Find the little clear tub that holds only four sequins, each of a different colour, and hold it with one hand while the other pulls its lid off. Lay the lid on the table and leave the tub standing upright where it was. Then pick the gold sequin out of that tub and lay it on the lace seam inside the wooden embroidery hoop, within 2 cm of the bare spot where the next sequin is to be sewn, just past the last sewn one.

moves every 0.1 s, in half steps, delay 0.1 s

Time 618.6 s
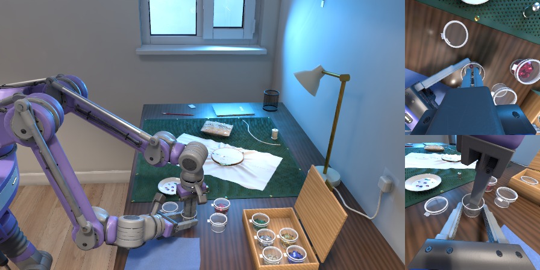C527 R492686465560541569576500435045e409582423 L492687464494599511589500545003e402592487

L500502500
hold
hold
L498504499
L498502499
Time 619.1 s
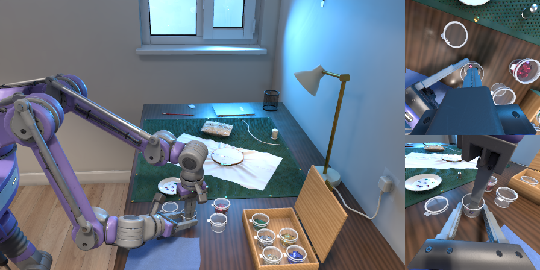C527 R492686465560541569576500435045e409582423 L492687464495599511589500545000e402591487

hold
L501500498
L501496498
L500492500
L502490501
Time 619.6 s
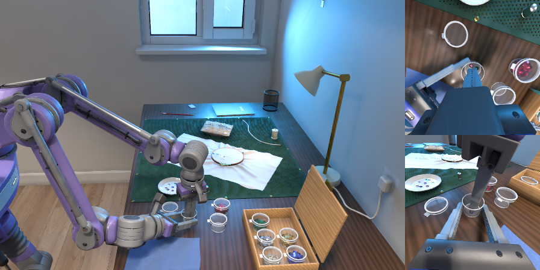C527 R493686465560541569576500435045e409582423 L492686463494599511589500545000e402591487

L502492501
hold
hold
hold
R500500500500500500507 L500482500
L500462500
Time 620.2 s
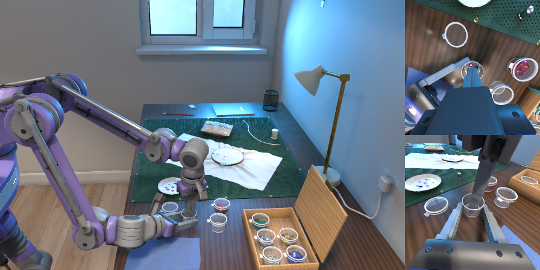C527 R493686465560541569576500435045e409582423 L492684463494599511589500545000e402590487

L498448499
R498500499500500500512 L499442502
L507438517498508499500
L515440537497520497500
L525462566496536494500
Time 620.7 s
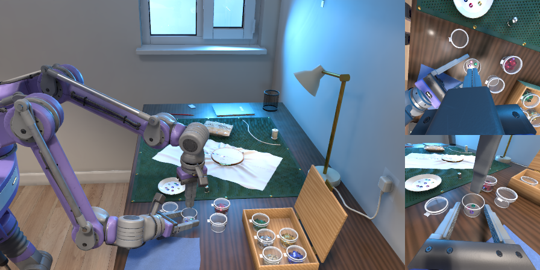C527 R492686465560541569576500435057e409582423 L493670466495599510591500541000e400581490

R498500499 L534488590494550492500
R489496488 L540502603495556490500
R479490476 L540502603498556489500
R473482467498500499500 L538500603500556489500
R473478469495498496500 L539500601500558489500
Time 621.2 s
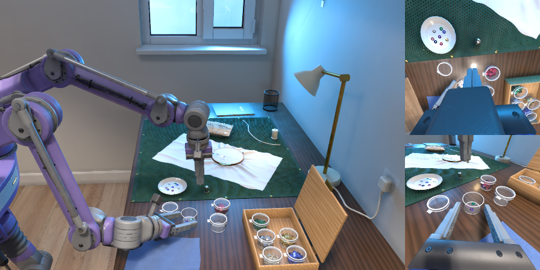C527 R489685461560541569576500435057e408579420 L502667490507600506600493497000e400575502

R479482476476490485500 L538500603502558488500
R489486483454484473500 L540500603503556486500
R495488490444478467500 L540500603505556487500
R494486492442476467500 L538502603507556486500
R497486490441474469500 L539500601508556484500
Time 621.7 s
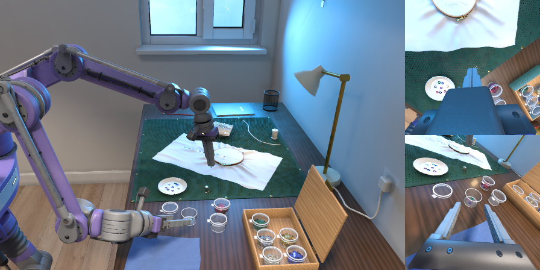C527 R486680456560551561580465451057e403568421 L513667517520598501583483447000e401577515

R497484490442472471500 L539498601508554484500
R498484493442470471500 L538500603510554484500
R498484495442468473500 L538502603512554483500
R499486496442466477500 L539502601515554482500
R501488498444466478500 L535506593514550484500
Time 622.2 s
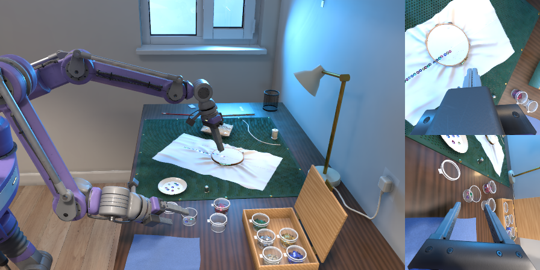C527 R485676454561564547572430502057e396558425 L523667545534594495545480413000e403586529

R500490500443464480500 L525526566511536487500
R501490504445460483500 L516546540507520492500
R502490507446458485500 L507554515503508497500
R504492508448456486500 L503548503
R504494512449454488500 L501530498
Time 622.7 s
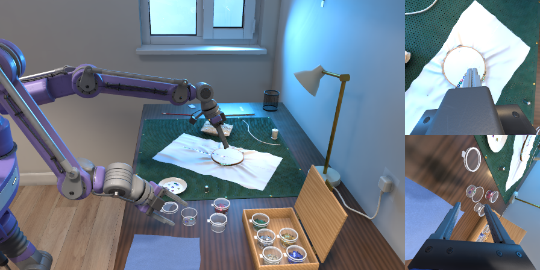C527 R485673455558575533548436560057e390552429 L528676557540591493522483404000e405600534

R505496515450452491500
R507496517450450491500
R507498517452450492500 L500500500
R507500517453448494500
R507502515453448496500
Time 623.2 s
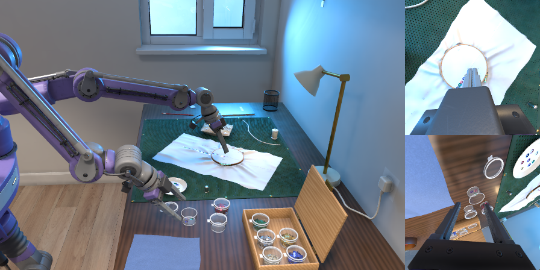C527 R487672459552583522507470595057e389551434 L528679557540591493522483404000e405601534

R508504513456452497500
R508510513464458500500
R511518512479474499500
R513526511
R514530507
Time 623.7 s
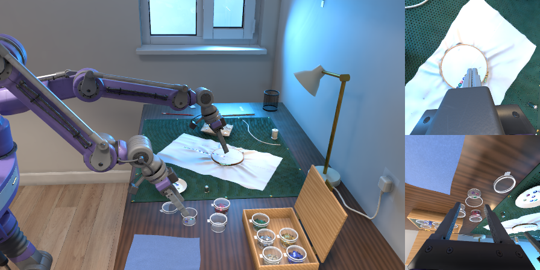C527 R489675463547587514472500596057e391555437 L528679557540591493522483404000e405601534

R513532505
R514532503
R512528502500500500497
R508518501
R502506501499500502497
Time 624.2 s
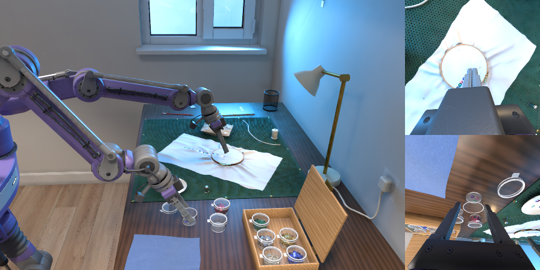C527 R493683464547587514472500596054e396561439 L528679557540591493522483404000e405601534

hold
R500500500500500500497
R500500500
R500500500500500500497
hold
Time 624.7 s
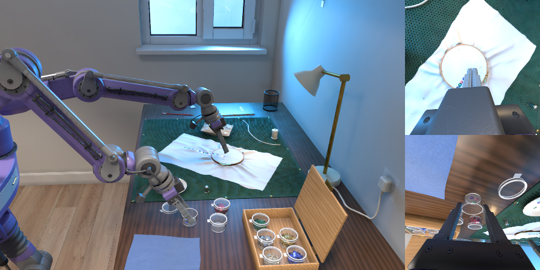C527 R493683464547587513472500596049e396561439 L528679557540591493522483404000e405601534

hold
hold
R500484500
R500464500
R500448500
R506444502500502500500
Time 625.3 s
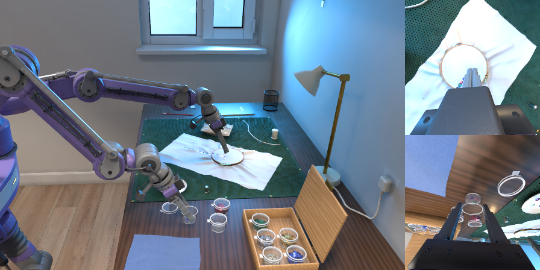C527 R493678464547587513472500596048e393557438 L528679557540591493522483404000e405601534

R531452509500508500500
R558468516500514500500
R577486523500516500500
R583496523500518500500
R583500523500520500500 L500500500
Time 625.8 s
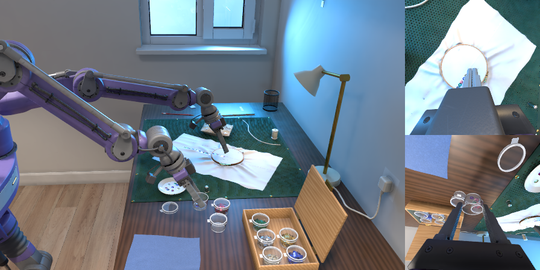C527 R505669467547588509482500598048e396561441 L528679557540591493522483404000e405601534

R582500525501520498500
R584500526501520498500
R585500524501520498500
R579506522501518498500
R567516520499516497500
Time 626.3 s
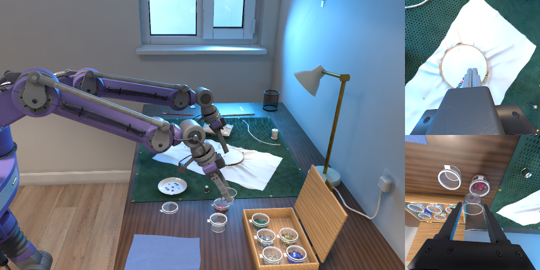C527 R528669474548588500500500600048e406582446 L528679557540591493522483404000e405601534

R544532513499510497500
R521544505501504498500
R508548501
R503544499 L500502500
R500534500 L503514499
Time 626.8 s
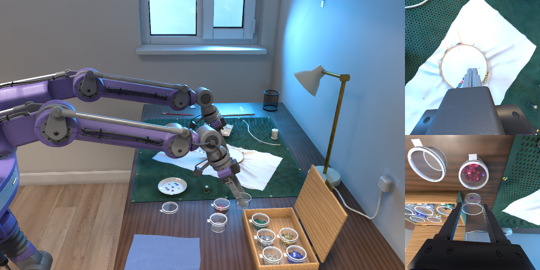C527 R536679476549587497507500600048e410599448 L528679557540591493522483404000e405601534

R500524500500500500505 L503524499
L503524499
L502518501500500500514
L500510500
hold
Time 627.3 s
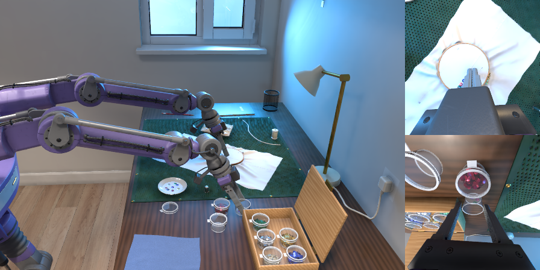C527 R536683476549587497507500600053e410601448 L528684557540591493522483404000e405606534

hold
hold
hold
hold
hold
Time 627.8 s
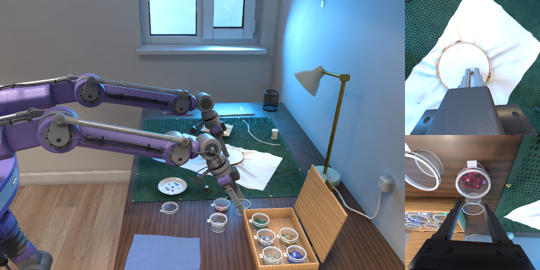C527 R536683476549587497507500600053e410601448 L528684557540591493522483404014e405606534

hold
L498500506
R500498500 L499500510
R493486502 L497500514
R487472502 L497500514
R482462502 L497492516
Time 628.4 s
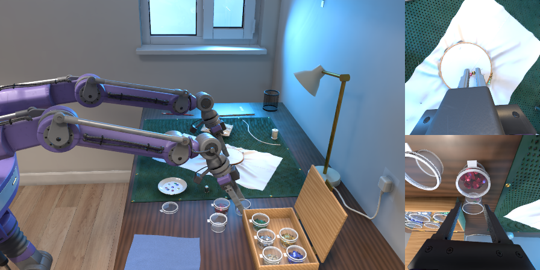C527 R535681476549587497507500600053e410596448 L528684559540592493522483404014e405606535

R481456500 L495484515
R478446501 L490470511
R476434502 L485456507
R474424501 L476436502
R474422501 L469424498
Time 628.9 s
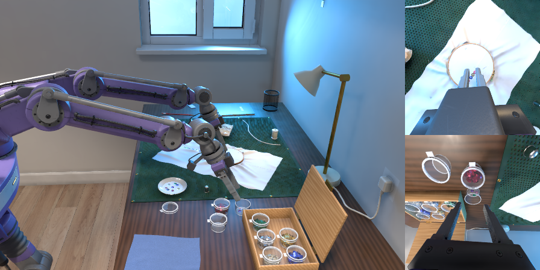C527 R530667477549587497507500600053e405579447 L525676562540591493522483404014e403594536

R476432502 L470430496
R482450502 L478448496
R491474501 L490474499
L498492499
hold
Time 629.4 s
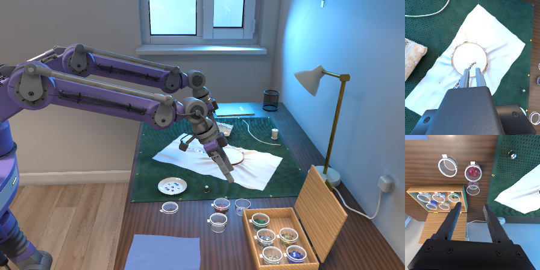C527 R525654477549587497507500600053e400570447 L520663561540591493522483404014e399580535

hold
L500500500
hold
hold
hold
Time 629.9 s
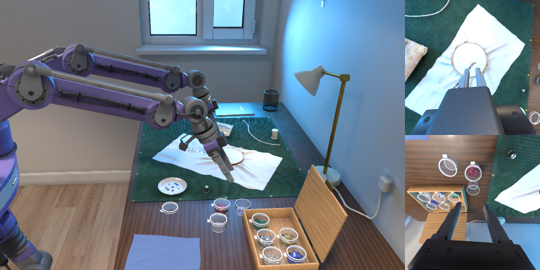C527 R525654477549587497507500600053e400571447 L520663561540591493522483404014e399580535

hold
hold
hold
hold
hold
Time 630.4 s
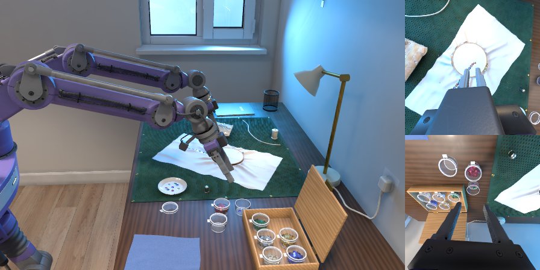C527 R525654477549587497507500600053e400571447 L520663561540591493522483404014e399580535

done
